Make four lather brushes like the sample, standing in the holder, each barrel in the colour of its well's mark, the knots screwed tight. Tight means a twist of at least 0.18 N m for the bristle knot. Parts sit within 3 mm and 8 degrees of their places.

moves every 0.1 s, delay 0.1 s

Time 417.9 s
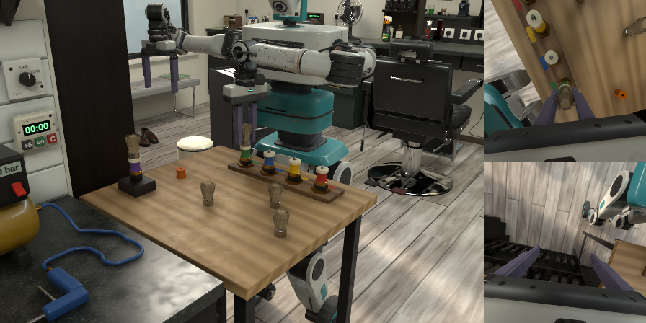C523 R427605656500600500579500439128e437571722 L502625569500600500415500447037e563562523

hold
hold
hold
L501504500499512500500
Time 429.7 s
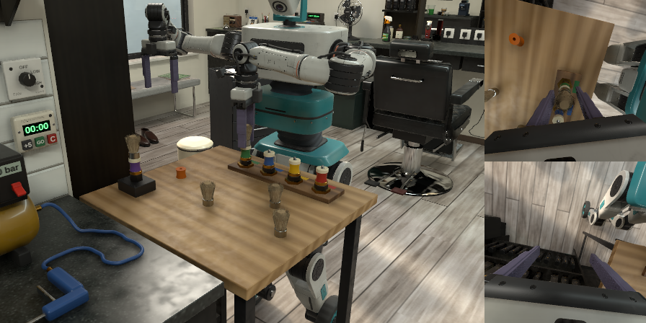C523 R427605656500600500579500439128e437571722 L504627569500600500536500593054e562566523

L500500499499468500500
L500499499499454500500
L500499500500448500500
L500499500500447500500e500495500
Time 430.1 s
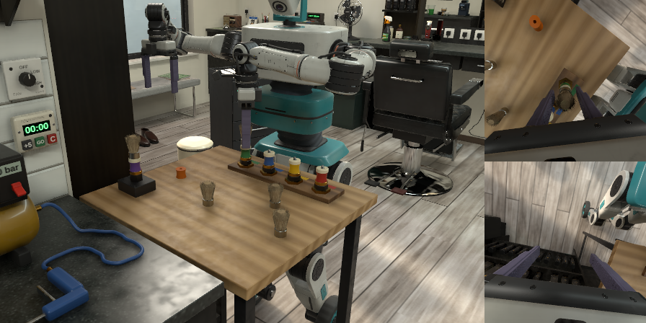C523 R426605656500600500579500439128e437571722 L503627569500600500490500599054e563566523

L500500500500447500500e501493500
L500501500500447500500
L500501500500447500500
L499499500500448500500
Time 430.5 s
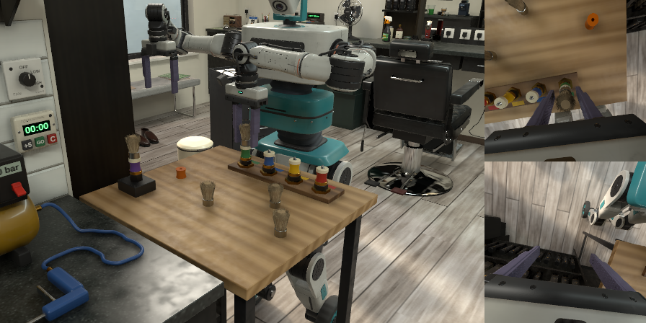C523 R427605656500600500579500439128e437571722 L503627569500600500421500561054e563564523

L500500500500448500500
L500501500500447500500
L500501500499447500500e500495500
L500500500499447500500e500493500
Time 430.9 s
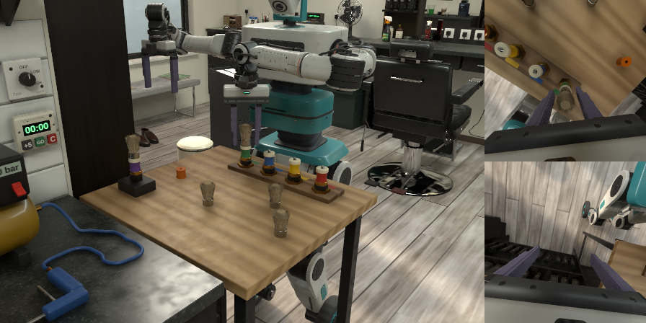C523 R426605656500600500579500439128e437571722 L503627569500600500401500485054e563564523

L500500500500447500500e501495500
L500500500501447500500e501497500
L499500500500447500500e500497500
L499499500500448500500e499496501
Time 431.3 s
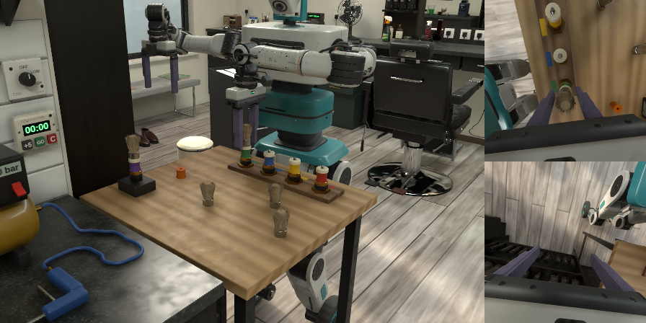C523 R426605656500600500579500439128e437571722 L503627568500600500442500418054e563561523

L500500500500448500500e501496500
L501499500500447500500e501495500
L501500501500447500500e500496500
L500501501500447500500e500496500
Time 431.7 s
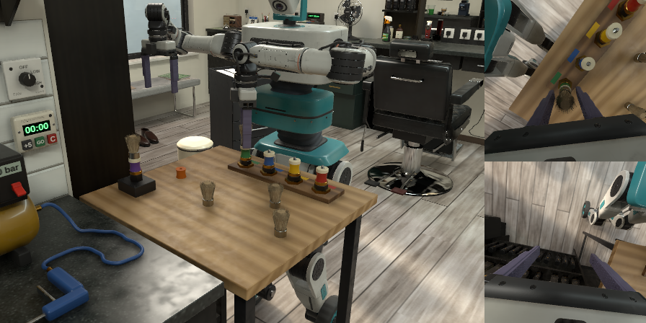C523 R426605656500600500579500439128e437571722 L503627568500600499509499400054e563559523

L500501500501447500500e500496501
L500499500501448500500
L500499500500448500500
L500500500500447500500
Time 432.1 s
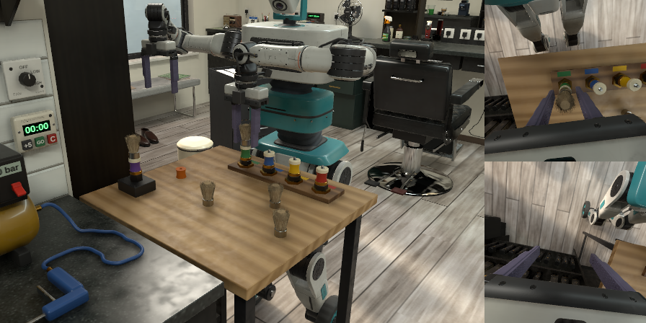C523 R426605656500600500579500439128e437571722 L504627568500600500578499438054e563557523

L500500500500447500500
L500500500500449500500e501493501
L500500500500459500500e501493501
L500500500500470500500e501496500
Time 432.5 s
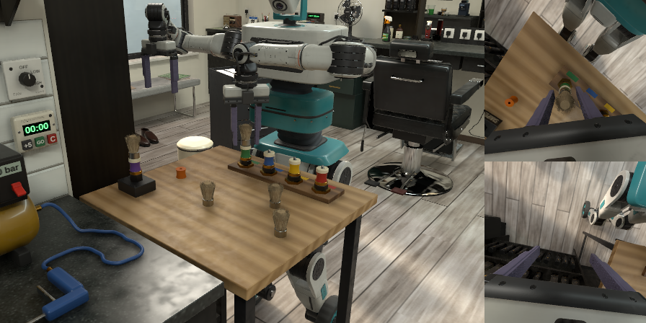C523 R427605656500600500579500439128e437571722 L504627569501600500598499522054e563555524

L500500500500484500500
hold
hold
L500500500500500500496
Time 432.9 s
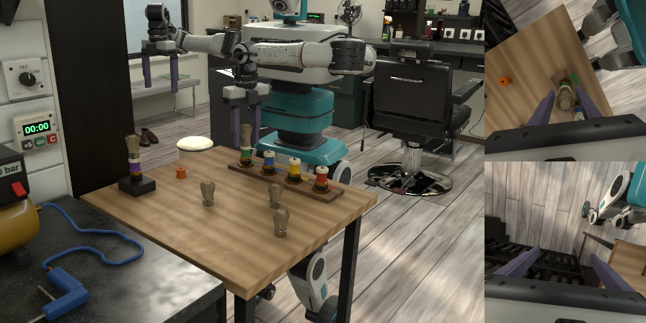C523 R426605656500600500579500439128e437571722 L504627569501600500588499548054e563554524

hold
hold
L500500500500500500496
hold
L500500500500500500496
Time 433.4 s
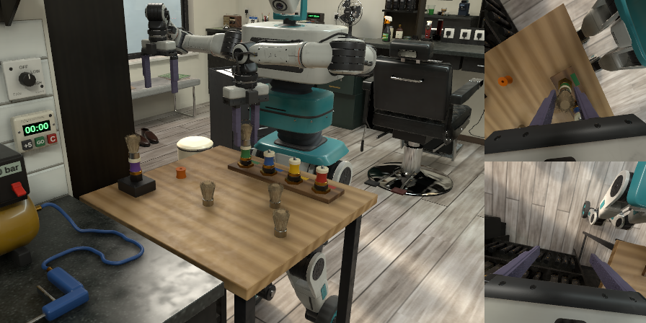C523 R427605656500600500579500439128e437571722 L504627569501600500587499548046e563554524

hold
L500500500500500500496
hold
L500500500500500500496
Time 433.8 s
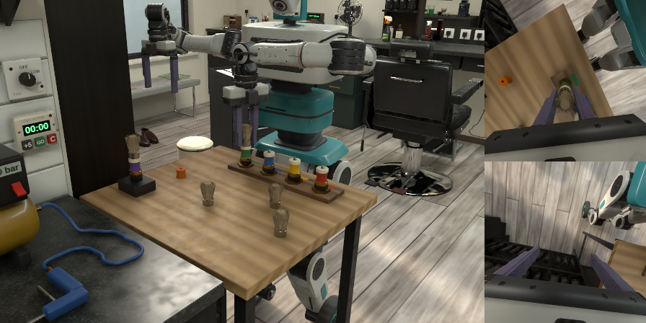C523 R426605656500600500579500439128e437571722 L504627569501600500587499548039e563554524

hold
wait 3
L500500500500510500500
L500501500500521500500
L499501500500531500500
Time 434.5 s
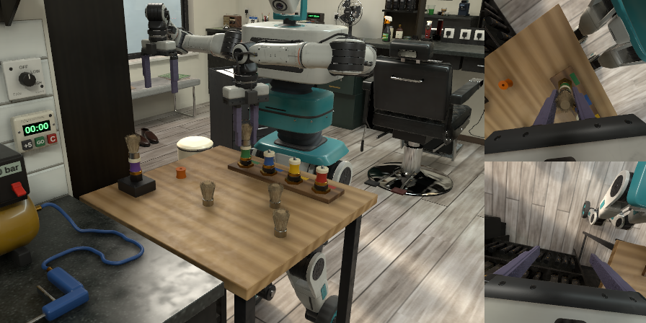C523 R426605656500600500579500439128e437571722 L504627569501600500592499539038e563555524

L499501499500538500500
L499501500500541500500
L499501500500542501500e501502499
L499501500500542501500
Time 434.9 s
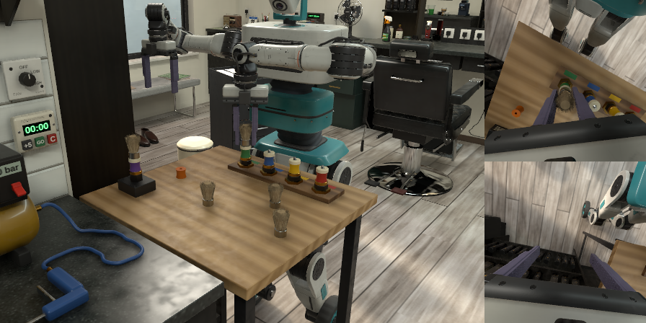C523 R427605656500600500579500439128e437571722 L504627568501600500598499483038e563557524

L500501500500542500500
L500501500500542500500
L500501500500542500500
L500501500500541500500
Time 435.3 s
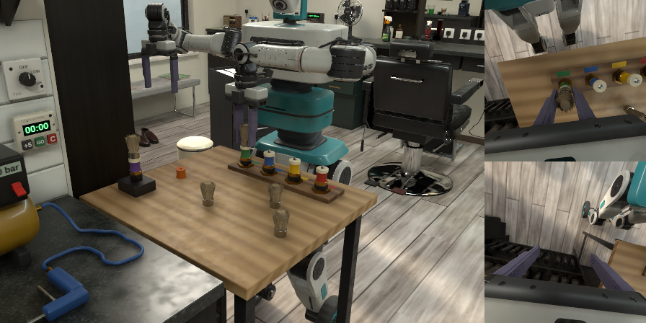C523 R427605656500600500579500439128e437570722 L503627568500600499568500427038e563558523

L500501500500541500500
L500501500500542500500
L500501500500541500500e500501500
L500501500500534499500e500499500
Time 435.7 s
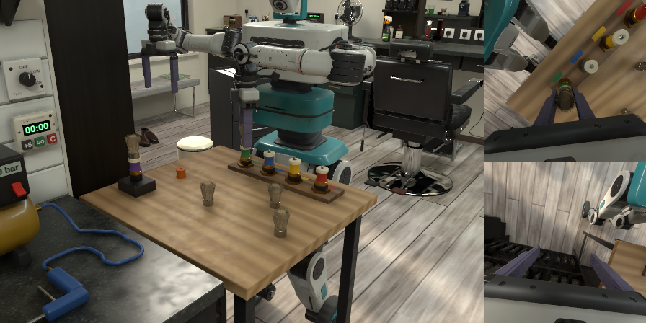C523 R427605656500600500579500439128e437570722 L503627568500600500512500401038e563560523

L500501500500525499500
L500501500500513500500
L500501500500504500500
hold
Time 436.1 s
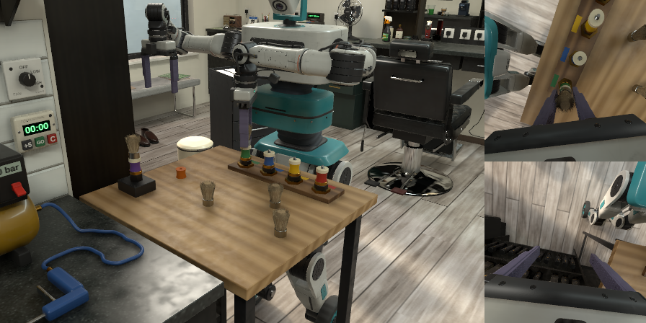C523 R426605656500600500579500439128e437571722 L503627568500600500481500402038e563560523

L500501500500500500500
L500501500500501500500
L500501500500508500500
L500501500500518500500
L500501500500527500500
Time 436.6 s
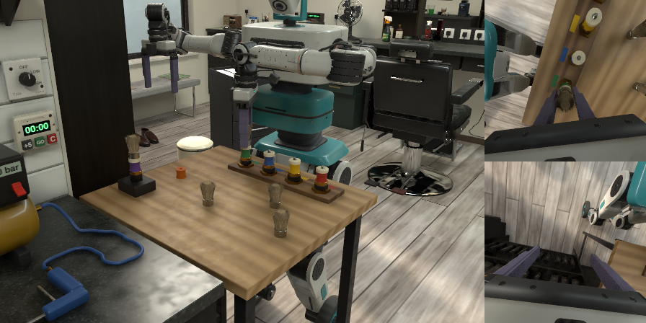C523 R427605656500600500579500439128e437571722 L503627568500600500478500402038e563561523

L500501500500534500500
L500501500500537500500
L500501500500537500500e500500500
L500501500500537500500
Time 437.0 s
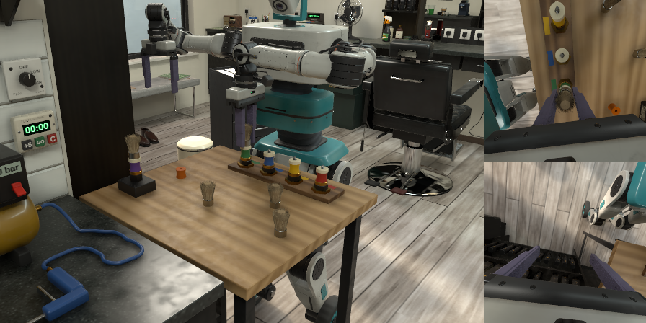C523 R427605656500600500579500439128e437571722 L503627568500600500433500426038e563562523

L500501500500538500500
L500501500500538500500
L500501500500537500500
L500501500500537500500
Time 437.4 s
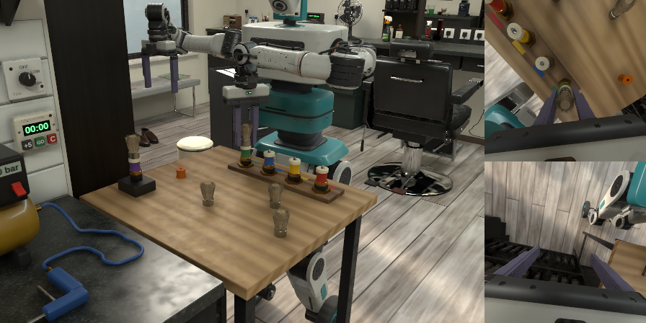C523 R427605656500600500579500439128e437571722 L503627569500600500403500474038e563563523

L500501500500536500500
L500501500500530500500e500499500
L500501500500523500500
L500501500500512500500
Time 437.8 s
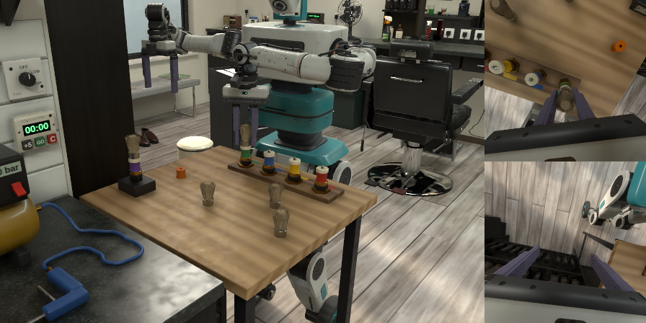C523 R426605656500600500579500439128e437571722 L503627569500600500403500526038e563564523

L500501500500504500500
hold
hold
L500501500500507500500
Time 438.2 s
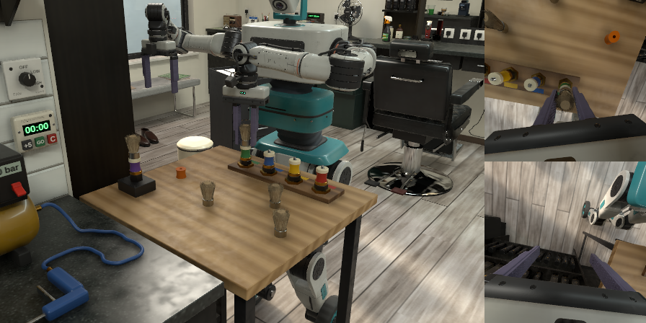C523 R427605656500600500579500439128e437570722 L503627569500600500407500537038e563564523

L500501500500516500500
L500501500500524500500
L500501500500530500500
L501501500500533500500
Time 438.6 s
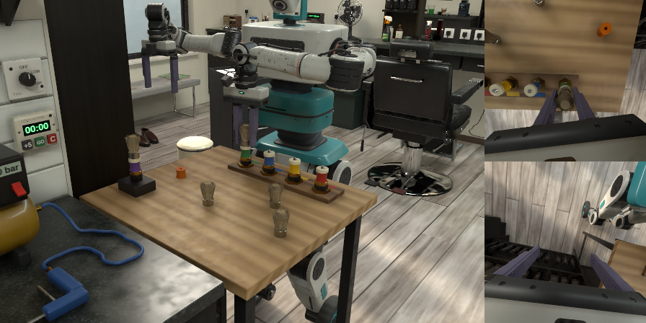C523 R427605656500600500579500439128e437570722 L503627569500600500418500557038e563564523

L501501500500534500500
L501501500500534500500
L500501500500533500500e500499500
L500501500500533500500
